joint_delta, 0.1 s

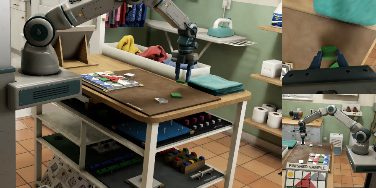R joints 40 58 27 71 -27 57 -20, 639 -273 72, 1 -1 -100, 19 -98 1, 41. Torso joints 529. Base. Camera -800 -1265 523, 72 62 -30, 67 -74 8

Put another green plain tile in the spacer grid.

R508439526626487455453495 B500500500
